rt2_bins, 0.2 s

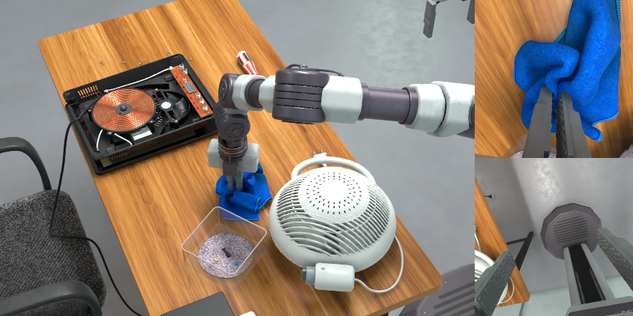R 371 69 1063, 0 0 -100, 0 -100 0, 104. L 363 608 774, 0 0 -100, -57 -82 0, 8. Camera -767 1029 2171, 64 -24 -73, -40 -92 -4

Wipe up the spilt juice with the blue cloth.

0 128 128 128 128 128 128 0 127 128 129 128 128 128 138
